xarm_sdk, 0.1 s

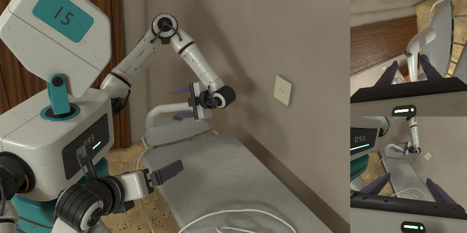R 364 -70 1131, 5 93 -36, 90 11 42, 128. L 186 513 994, -81 39 -45, 32 -35 -88, 78. Camera 684 -701 1669, -34 81 -49, 92 39 0
right.set_servo_cartesian([364.4, -69.7, 1131.3, 130.2, -56.4, 141.7])
right.set_gripper_position(850)
left.set_servo_cartesian([186.2, 513.3, 993.6, -117.0, 9.4, 59.7])
left.set_gripper_position(521)

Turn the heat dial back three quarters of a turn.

right.set_servo_cartesian([364.1, -68.8, 1131.6, 130.3, -56.4, 141.6])
left.set_servo_cartesian([176.8, 512.6, 989.6, -116.7, 9.7, 59.8])
left.set_gripper_position(530)
